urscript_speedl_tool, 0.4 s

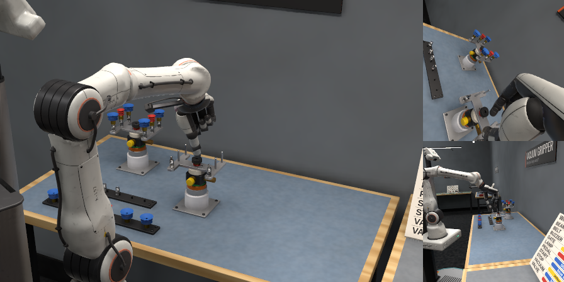R -36 694 1521, 21 97 9, -17 -5 98, 12, tips 21 42 176, 22 90 177, 9 62 106, -14 57 94, -30 56 84. Camera 917, 1 41 91, 100 -1 0

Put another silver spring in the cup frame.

speedl(in_tool([0.184, 0.119, -0.036, 0.06, 0.18, 0.05]), a=5)
rq_move(232)
set_thumb([0.000, 0.000, 0.000])
set_index([0.000, 0.000, 0.000])
set_middle([0.000, 0.000, 0.000])
set_ring([0.000, 0.000, 0.000])
set_little([0.000, 0.000, 0.000])
